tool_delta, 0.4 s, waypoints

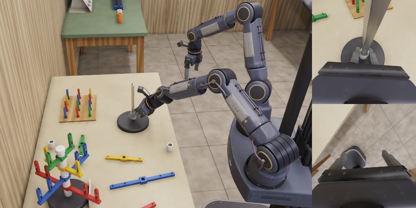R 221 918 1564, 0 100 0, 52 0 85, 110. L -84 1016 1316, -68 69 24, 33 0 94, 25. Base. Camera 1071, 2 59 81, 100 -3 0

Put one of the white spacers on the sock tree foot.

R501499500 L493500507500500500475
